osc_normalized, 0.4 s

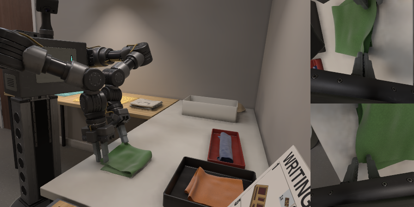R 585 -115 795, 17 4 -98, 96 21 18, 21. L 579 9 824, 57 -17 -80, -79 17 -59, 2. Base. Camera 1117 -581 1161, -55 81 -22, 82 57 5

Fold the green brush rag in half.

[0.019, 0.005, 0.001, 0.023, -0.116, -0.005, 0.78, 0.000, 0.000, 0.000, 0.000, 0.000, 0.000, 1.00, 0.000, 0.000, 0.000]
